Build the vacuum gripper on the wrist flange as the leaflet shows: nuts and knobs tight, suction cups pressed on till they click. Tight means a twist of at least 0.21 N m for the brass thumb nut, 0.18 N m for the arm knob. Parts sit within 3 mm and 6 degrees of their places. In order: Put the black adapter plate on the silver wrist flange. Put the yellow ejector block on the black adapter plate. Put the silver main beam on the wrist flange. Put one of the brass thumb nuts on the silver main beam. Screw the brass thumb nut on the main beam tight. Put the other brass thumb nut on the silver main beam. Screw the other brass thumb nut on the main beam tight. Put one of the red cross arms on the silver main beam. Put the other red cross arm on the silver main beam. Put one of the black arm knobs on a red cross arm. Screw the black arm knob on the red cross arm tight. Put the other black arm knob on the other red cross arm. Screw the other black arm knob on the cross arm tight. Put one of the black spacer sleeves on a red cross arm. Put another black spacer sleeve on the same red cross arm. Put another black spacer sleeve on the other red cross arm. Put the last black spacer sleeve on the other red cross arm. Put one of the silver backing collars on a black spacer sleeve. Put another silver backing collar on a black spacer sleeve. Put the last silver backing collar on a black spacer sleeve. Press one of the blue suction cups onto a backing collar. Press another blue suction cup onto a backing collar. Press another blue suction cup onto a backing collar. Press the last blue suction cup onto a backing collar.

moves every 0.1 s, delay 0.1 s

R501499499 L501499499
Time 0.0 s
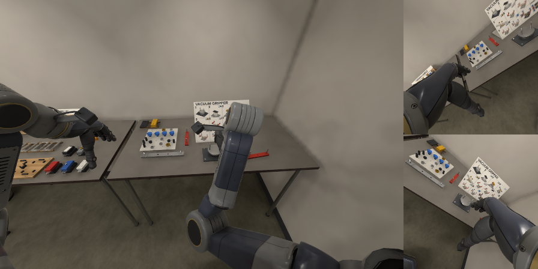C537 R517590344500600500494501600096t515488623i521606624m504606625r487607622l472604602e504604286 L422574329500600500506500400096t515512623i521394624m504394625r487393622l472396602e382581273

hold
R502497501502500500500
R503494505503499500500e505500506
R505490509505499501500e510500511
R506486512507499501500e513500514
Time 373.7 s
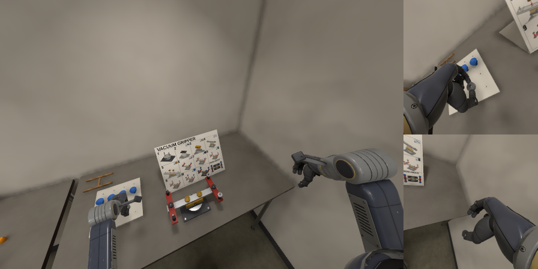C537 R591608327500600500533500594044t515518624i524576625m506576625r490540566l478539559e607612253 L410672329499600500542500409009t518470607i518437608m506456563r490459557l478459551e448637234

L543479514500508500500r499498499
L542479514500508499500
L541479514500508499500e484500515
L542480514500509500500e482499519
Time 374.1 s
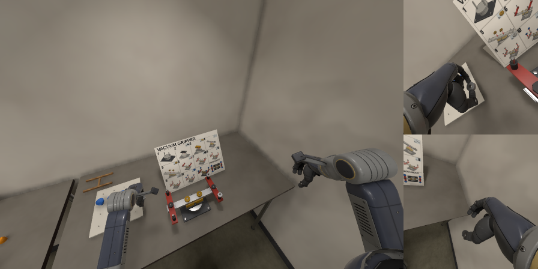C537 R591608327500600500533500594044t515518624i524576625m506576625r490540566l478539559e607612253 L429663336499600500531500405009t518470607i518437608m506455563r490457556l478458551e444637238

L540484514500508500500
L539488514500507499500
L533497511500506499500
L525505508501505499500
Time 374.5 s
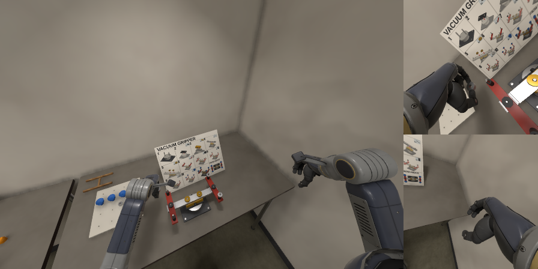C537 R591608327500600500533500594044t515518624i524576625m506576625r490540566l478539559e607612253 L447656342499600500520500402009t518470607i518437608m506455563r490457556l478458551e437637247

L513510505501503499500
L504511501500502500500
L500507499
hold
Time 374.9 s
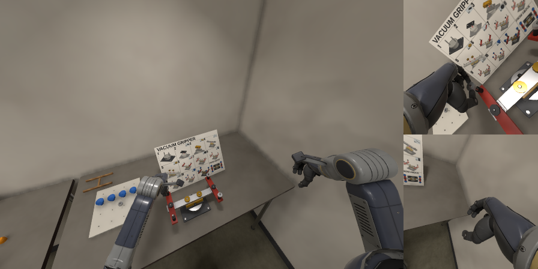C537 R591608326500600500533500594044t515518624i524576625m506576625r490540566l478539559e607612252 L454659345499600500514500401009t518470607i518437608m506455563r490457556l478458551e437636249

hold
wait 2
L498501499
L498502499
L499503499
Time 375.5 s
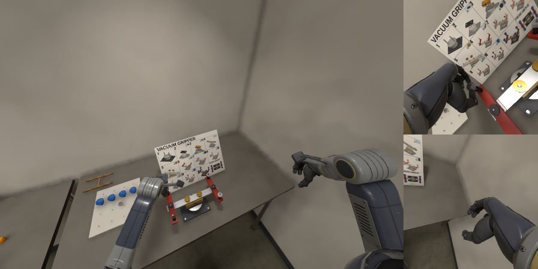C537 R591608327500600500533500594044t515518624i524576625m506576625r490540566l478539559e607612252 L454660345499600500514500401009t518470607i518437608m506455563r490457556l478458551e437636248

L499503499
L499503499
L499503499
hold
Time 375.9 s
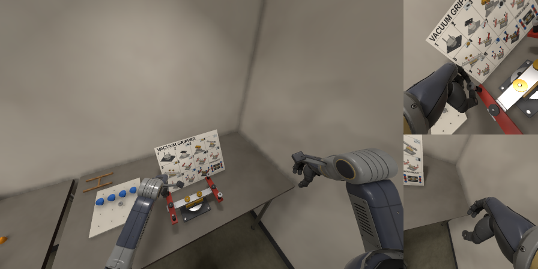C537 R591608327500600500533500594044t515518624i524576625m506576625r490540566l478539559e607612252 L454662345499600500514500401009t518470607i518437608m506455563r490457556l478458551e437636248

hold
hold
L499504500
L499509500
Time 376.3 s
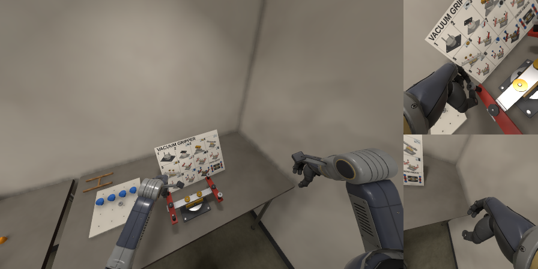C537 R591608327500600500533500594044t515518624i524576625m506576625r490540566l478539559e607612252 L454662345499600500514500401009t518470607i518437608m506455563r490457556l478458551e438637248

L498509499
L498507500
L499504500
hold
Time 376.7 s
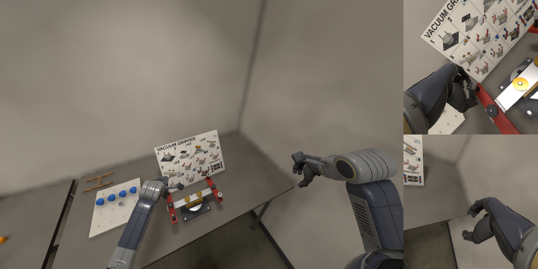C537 R591608327500600500533500594044t515518624i524576625m506576625r490540566l478539559e607612253 L454666346499600500514500401009t518471607i518438608m506455563r490457556l478458551e438637247

hold
Lt500498499i501504498
Lt500499499i500502499
Lt500501500i500499500
Lt500502500i500498500
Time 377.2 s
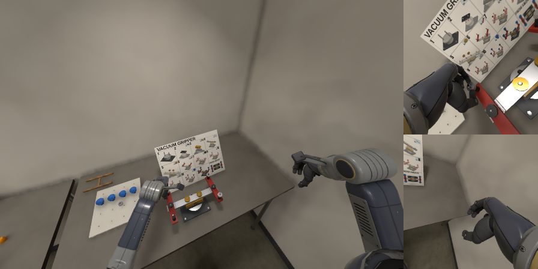C537 R591608327500600500533500594044t515518624i524576625m506576625r490540566l478539559e607612253 L454666346499600500514500401009t518471607i518438608m506455563r490457556l478458551e438637247

Lt500504500i500496500
L499500499t499504500i499496500
Lt499509501i499491500m500501505r500502504l501502503
Lt499505500m500501506r500501504l500501503
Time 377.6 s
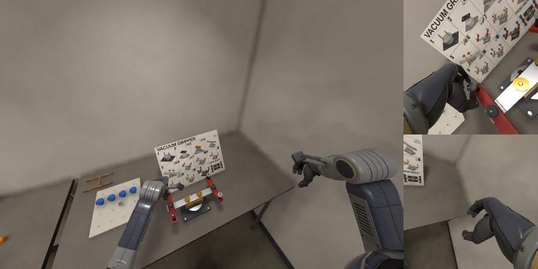C537 R591608327500600500533500594044t515518624i524576625m506576625r490540566l478539559e607612252 L454666345499600500514500401017t517476607i517433608m506455563r490457556l478458551e438637246

Lt499502499m500500506r500502507l500502505
Lm500500506l500501503
L499498499m500500505r500501505
L499492499r500500502l501500502
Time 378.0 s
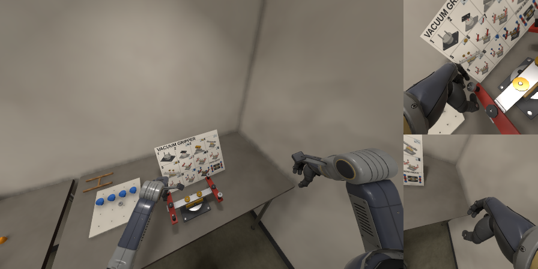C537 R591608327500600500533500594044t515518624i524576625m506576625r490540566l478539559e607612252 L454666345499600500514500401023t516480607i517426608m506456572r490460563l478461556e438637246

L499485499500499500500m500500502r500500502
L496481498500495500500
L490481499500490500500l500500502
L482487499500486500500
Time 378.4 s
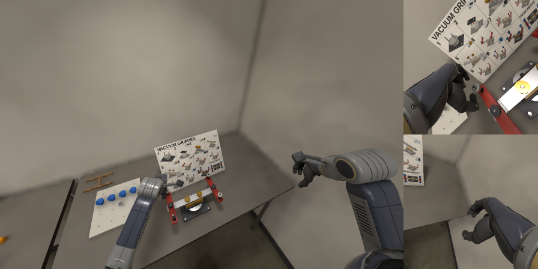C537 R591608327500600500533500594044t515518624i524576625m506576625r490540566l478539559e607612252 L453660345499600500520500402023t516479606i517426608m506456574r490460566l479461558e437636248

L475496499500483500500
L472502499500482500500
L472505499500482500500
L472507498500482500500
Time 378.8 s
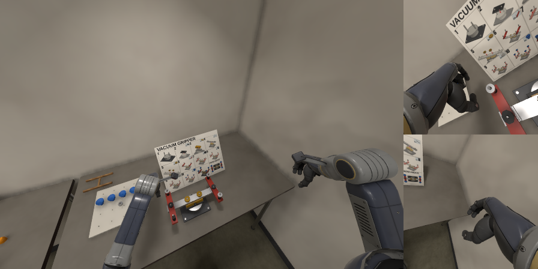C537 R591608327500600500533500594044t515518624i524576625m506576625r490540566l478539559e607612252 L442659345499600500544500410023t516479606i517426608m506456574r490460566l478461560e437636250

L473508498500482500500
L473509498500482500500
L473509497500482500500
L473509497500482501500i500501500
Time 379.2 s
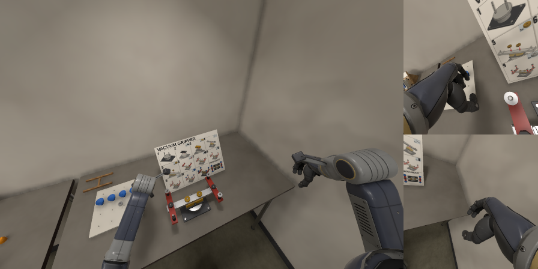C537 R591608327500600500533500594044t515518624i524576625m506576625r490540566l478539559e607612252 L430662345500600499567500425023t516479606i517426608m506456574r490460566l478461560e437636251

L474509498500483501500e493498507
L474509499500483500500
L473509499500482500500
L474509498500482500500
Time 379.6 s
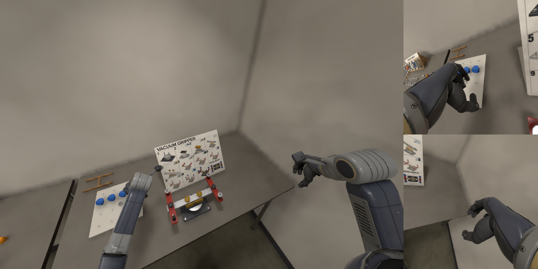C537 R591608327500600500533500594044t515518624i524576625m506576625r490540566l478539559e607612252 L419667345500600499584500446023t516479606i517427608m506456574r490460566l478461560e434635253

L475509497500482500500
L474508497501482500500
L473508497500482501500
L473509498500482501500
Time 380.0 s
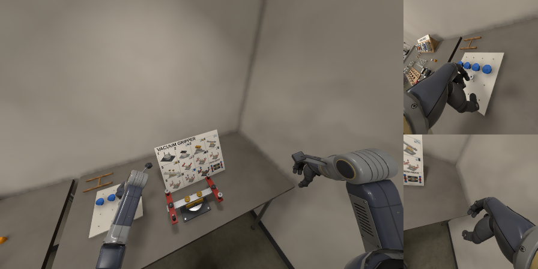C537 R591608326500600500533500594044t515518624i524576625m506576625r490540566l478539559e607612252 L407671344500600500596500471023t516479606i517427608m506456574r490460566l478461560e433634257

L474510499500483500500
L475511498500482500500
L476512498500482500500
L476514499500482500500
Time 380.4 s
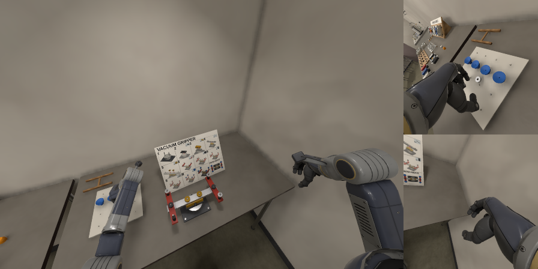C537 R591608326500600500533500594044t515518624i524576625m506576625r490540566l478539559e607612252 L396676344500600499600500499023t516479606i517427608m506456574r490460566l478461560e430631264

L476515499500482500500
L479515499500483500500
L482515498500484500500
L487515498501487500500
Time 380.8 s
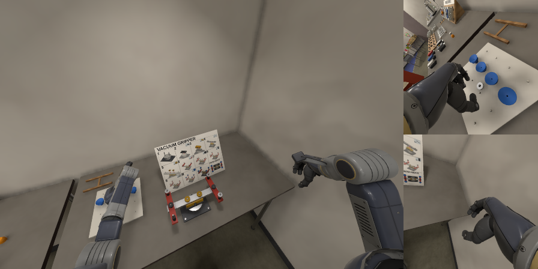C537 R591608326500600500533500594044t515518624i524576625m506576625r490540566l478539559e607612252 L387682344500600499597500525023t516479606i517427608m506456574r490460566l478461560e428627272

L492514498501489501500
L497512498500493501500
L499510498500496500500
hold
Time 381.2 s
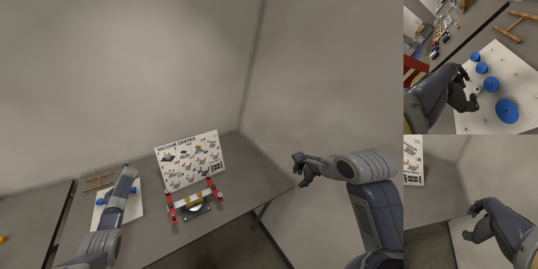C537 R591607326500600500533500594044t515518624i524576625m506576625r490540566l478539559e607612252 L384689343500600499592501539023t516479606i517427608m506456574r490460566l478461560e427624278

L500501499
hold
hold
L500507499t500499500
L500513500
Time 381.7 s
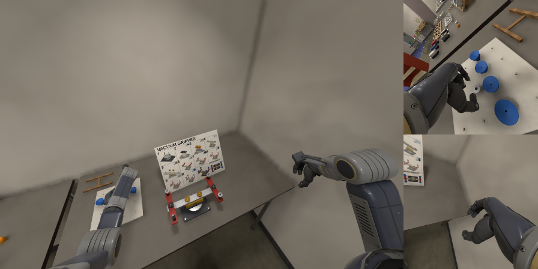C537 R591607326500600500533500594044t515518624i524576625m506576625r490540566l478539559e607612252 L384690343500600500592500540023t516479606i517427608m506456574r490460566l478461560e427623278

L500515500
L500514499
L500511499
L500507499
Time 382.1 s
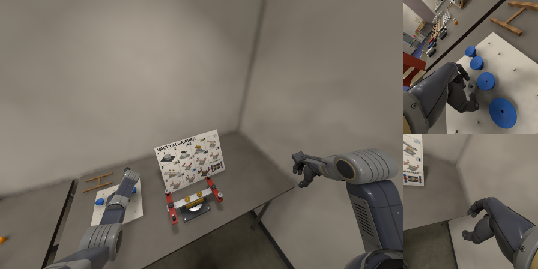C537 R591608326500600500533500594044t515518624i524576625m506576625r490540566l478539559e607612252 L384697343500600499592500540022t516479606i517427608m506456574r490460566l478461560e427622281

L500503499
hold
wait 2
Lt501495500i500505500
hold
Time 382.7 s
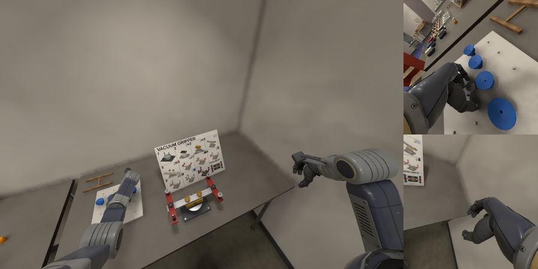C537 R591608326500600500533500594044t515518624i524576625m506576625r490540566l478539559e607612252 L383698344500600500592501540022t516479606i517428607m506456574r490460566l478461560e427621282

hold
Li500505500
Lt500499500
Lt500498500i500505501
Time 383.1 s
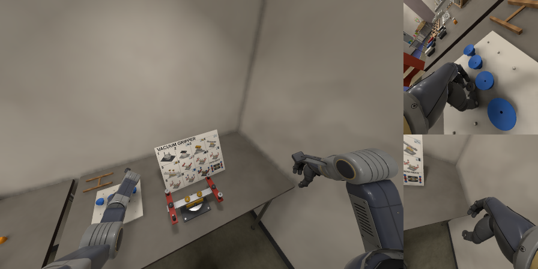C537 R591608326500600500533500594044t515518624i524576625m506576625r490540566l478539559e607612252 L384698344500600500592501540014t517474606i517432607m506456574r490460566l478461560e427621282

Lt500497500i500504501
Lt500496500i500505500
L500501498i501505500
Lt500500499i500502499
